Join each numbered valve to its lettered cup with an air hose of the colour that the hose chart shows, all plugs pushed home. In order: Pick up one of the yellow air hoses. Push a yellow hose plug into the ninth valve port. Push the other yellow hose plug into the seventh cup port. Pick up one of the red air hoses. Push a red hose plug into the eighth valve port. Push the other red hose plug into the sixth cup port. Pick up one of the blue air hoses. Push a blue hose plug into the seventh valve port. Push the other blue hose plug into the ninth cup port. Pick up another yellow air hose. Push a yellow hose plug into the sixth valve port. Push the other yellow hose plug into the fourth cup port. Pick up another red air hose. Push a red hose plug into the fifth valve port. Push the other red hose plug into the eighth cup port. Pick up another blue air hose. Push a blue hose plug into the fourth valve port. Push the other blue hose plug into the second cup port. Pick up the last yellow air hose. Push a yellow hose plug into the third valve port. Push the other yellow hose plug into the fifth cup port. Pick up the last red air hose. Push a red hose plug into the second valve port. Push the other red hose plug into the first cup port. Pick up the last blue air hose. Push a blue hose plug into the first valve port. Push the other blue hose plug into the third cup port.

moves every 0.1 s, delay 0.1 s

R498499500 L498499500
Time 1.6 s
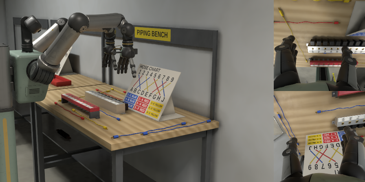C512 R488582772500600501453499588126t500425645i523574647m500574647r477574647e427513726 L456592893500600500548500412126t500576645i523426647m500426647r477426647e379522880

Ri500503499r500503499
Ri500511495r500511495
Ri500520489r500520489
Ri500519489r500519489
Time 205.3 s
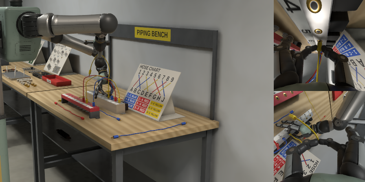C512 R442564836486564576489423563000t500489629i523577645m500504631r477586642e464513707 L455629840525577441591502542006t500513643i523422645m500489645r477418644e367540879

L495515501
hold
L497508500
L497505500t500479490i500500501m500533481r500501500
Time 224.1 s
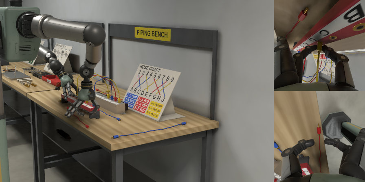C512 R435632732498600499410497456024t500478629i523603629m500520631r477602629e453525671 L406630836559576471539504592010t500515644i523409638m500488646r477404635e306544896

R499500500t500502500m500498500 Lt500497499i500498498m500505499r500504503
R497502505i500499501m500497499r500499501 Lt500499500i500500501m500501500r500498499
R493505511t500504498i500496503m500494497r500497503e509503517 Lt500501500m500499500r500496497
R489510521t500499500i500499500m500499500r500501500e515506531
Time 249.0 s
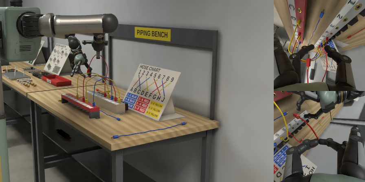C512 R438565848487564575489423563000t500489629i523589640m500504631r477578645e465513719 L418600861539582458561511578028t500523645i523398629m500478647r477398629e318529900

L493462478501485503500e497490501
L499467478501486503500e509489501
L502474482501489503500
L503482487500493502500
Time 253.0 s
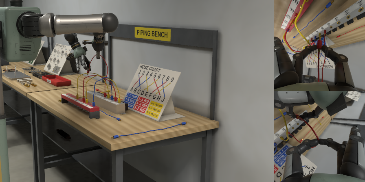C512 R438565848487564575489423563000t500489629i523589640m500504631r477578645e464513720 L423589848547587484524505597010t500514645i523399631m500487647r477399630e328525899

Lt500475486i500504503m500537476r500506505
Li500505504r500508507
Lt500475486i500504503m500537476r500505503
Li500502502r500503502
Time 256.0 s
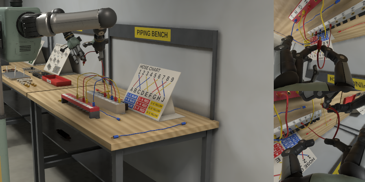C512 R442566824488574567459435564024t500478629i523602629m500520631r477601631e464506702 L419572832554584491511503599006t500512644i523422645m500488646r477423645e339511897

R518517466494487488500 L501525453500490497500e571470461
R520516466494487489500 L502529454500490496500e576475447
R520515467494487490500 L501528455500490496500e575490436
R518515469494488491500 L500527456500491496500e569503428
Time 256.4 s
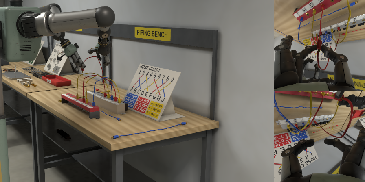C512 R450574810489581558436450558024t500478629i523602629m500520631r477601631e462505694 L419582813559581500497502600006t500512644i523422645m500488646r477423645e368498881

R517514471495488491500 L500526458500491496500e559507420
R517514471495487491500 L500527461500491496500e546501417
R519516468494486490500 L501530465500491497500e533496414
R519517467493485491500 L505532477500493497500e519495431
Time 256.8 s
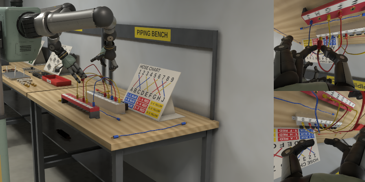C512 R460582794490587548418466546024t500478629i523602629m500520631r477601631e459505686 L421596793563577509482503598006t500512644i523422645m500488646r477423645e398498835

R520516468493485491500 L509534494500495498500e509507465
R519517471493485491500 L511535508499497499500
R516519476493484492500 L512534516e500534528
R511520480493484493500 L511530517e497537538
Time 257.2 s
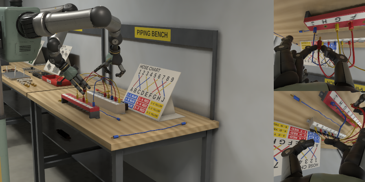C512 R468589781492592539407479530024t500478629i523602629m500520631r477601631e458505683 L425609790565575514476503597006t500512644i523422645m500488646r477423645e400502827

R507521485493484493500 L508526512e495535535
R503523487493484493500 L505519505e495527525
R500524490493484494500 L502512501e494519516
R500524492493484495500 L500505500e496511512
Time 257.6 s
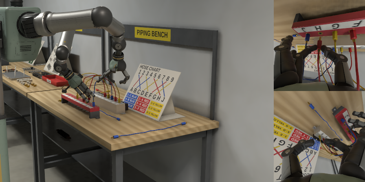C512 R473599774493596527401491508024t500478629i523602629m500520631r477601631e459506685 L430621796564575514475503597006t500512644i523422645m500488646r477423645e399517840

R500524494493483495500
R500524495493483495500
R500525494493484496500 L498500500
R499524494493484496500
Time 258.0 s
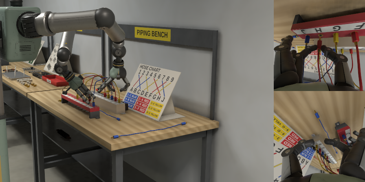C512 R473610770495599516402498482024t500478629i523602629m500520631r477601631e462507693 L430623796565575513476503597006t500512644i523422645m500488646r477423645e398520842

R499524493493483497500
R500522494494484498500 L498499500
R500520495494486498500
R499516496495489498500
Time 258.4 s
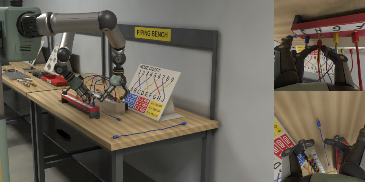C512 R474621767496600505409498459024t500478629i523602629m500520631r477601631e464510702 L430623796565575513476504597006t500512644i523422645m500488646r477423645e398520842

R499510498497493499500
R498505498498496499500
hold
R498499500500500500500
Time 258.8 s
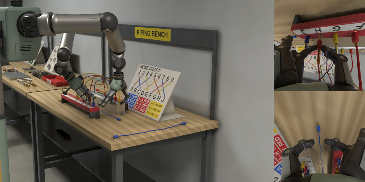C512 R474626766498600499415497448024t500478629i523602629m500520631r477601631e464512707 L430623796565575513476504597006t500512644i523422645m500488646r477423645e398520842

hold
hold
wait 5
R499498502 L498499501
L497499502
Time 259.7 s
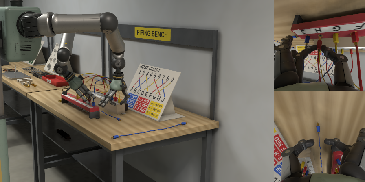C512 R474626766498600499415497448024t500478629i523602629m500520631r477601631e464512707 L430623796565575513476504597006t500512644i523422645m500488646r477423645e398520842

R498499501
L498499500
hold
R499500500
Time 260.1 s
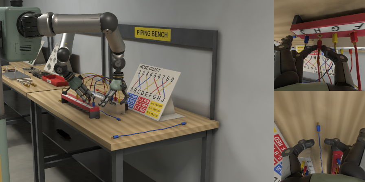C512 R474626766498600499415497448024t500478629i523602629m500520631r477601631e464512707 L430623797565575513476504597006t500512644i523422645m500488646r477423645e397520843

R499504500 L499499500500500499500
R499511499e501504505 L500500501
R499522499 L500501501e498504506
R500531499e500523507 L500502501e497507508
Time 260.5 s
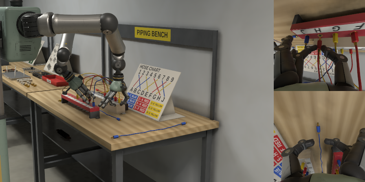C512 R474629766498600499415497448024t500478629i523602629m500520631r477601631e465513708 L430623797565575513476504597006t500512644i523422645m500488646r477423645e397520843

R500535498e499530504 L499504500e497511509
R500532498 L499505500e496511508
R499524499 L498507500
R499516499t500502500m500498500r500502498e498516501 L498507500
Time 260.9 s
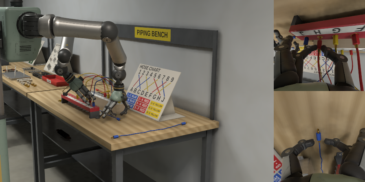C512 R475643765497600499415497448024t500478629i523602629m500520631r477601631e464524710 L431625797565575514476504597006t500512644i523422645m500488646r477423645e396525845

R498509500t500505500m500495500 L497509500
R499505500t500505500m500495500 L497511500499500500500
Rt500504500m500495500 L497512501
Rt500503500 L497513501
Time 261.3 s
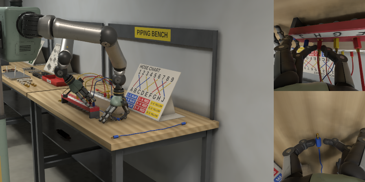C512 R475648765498600499415497448017t500481629i523602629m500516631r477600631e464528711 L431627796566574513476504597006t500512644i523422645m500488646r477423645e396527846

Rt500503500 L498512501
Rt500500499i500499501m500497499r500502498 Le496508505
R499498500t500501498i500495504m500494497r500499500 L497507500
R500496499t500501498i500494505r500495504 L498504500m500536477r500499500e495508506
